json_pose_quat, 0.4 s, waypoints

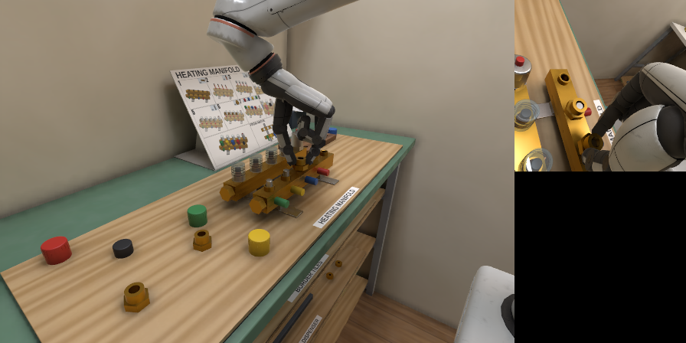R 537 8 96, 1 0 -100, -66 -75 0, 6, tips 22 48 176, 23 87 178, 10 64 89, -14 61 80, -31 60 72. Base. Camera 209 499 321, 63 -67 -41, -73 -68 -2
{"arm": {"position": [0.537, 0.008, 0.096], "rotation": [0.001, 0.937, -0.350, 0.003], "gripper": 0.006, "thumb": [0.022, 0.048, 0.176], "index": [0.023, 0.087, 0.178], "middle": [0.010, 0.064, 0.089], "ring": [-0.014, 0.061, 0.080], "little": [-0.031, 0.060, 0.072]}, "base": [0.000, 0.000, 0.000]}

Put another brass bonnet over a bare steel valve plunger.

{"arm": {"position": [0.538, 0.007, 0.095], "rotation": [0.002, 0.726, -0.688, -0.003], "gripper": 0.000, "thumb": [0.026, 0.067, 0.170], "index": [0.025, 0.071, 0.172], "middle": [0.009, 0.064, 0.089], "ring": [-0.015, 0.060, 0.079], "little": [-0.030, 0.059, 0.073]}}
